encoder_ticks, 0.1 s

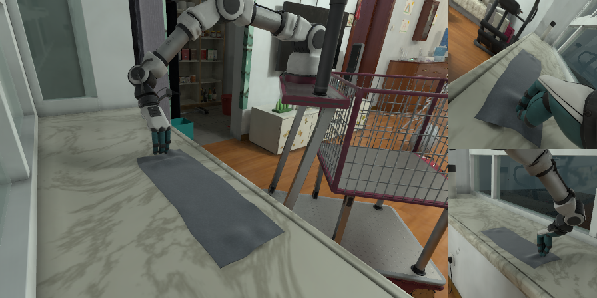R joints -37 73 5 61 -137 -57 59, 732 436 692, -3 3 -100, -66 75 4, 0, tips 14 42 122, 21 51 125, 5 51 124, -13 55 122. Camera 423 1100 1020, 15 -90 -41, -98 -18 4
1626,2875,2104,2747,485,1403,2724,0,14,42,122,21,51,125,5,51,124,-13,55,122

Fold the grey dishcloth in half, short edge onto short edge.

1638,2810,2115,2875,589,1556,2769,55,14,8,125,23,83,126,4,82,126,-13,84,122
